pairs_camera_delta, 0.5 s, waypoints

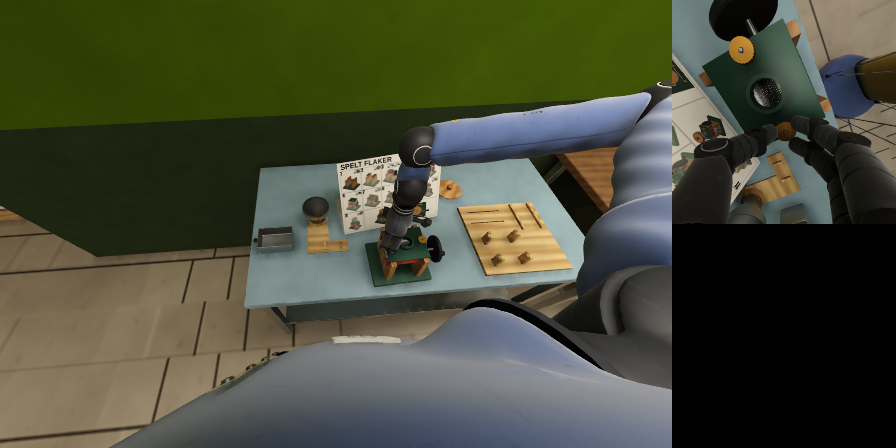R 183 54 820, 1 55 84, -39 77 -50, 15, tips 0 -20 177, 15 18 178, -15 17 178. Base. Camera 894, 0 -54 -84

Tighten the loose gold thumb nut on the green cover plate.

position x=+2 y=+1 z=+1 rotation rx=+0.2 ry=+20.7 rz=+31.4 grip=-4 thumb thumb_x=+0 thumb_y=+3 thumb_z=+0 index index_x=+0 index_y=-1 index_z=+0 middle middle_x=+0 middle_y=-1 middle_z=+0 | base forward=+0 left=+0 turn_left=+0.0
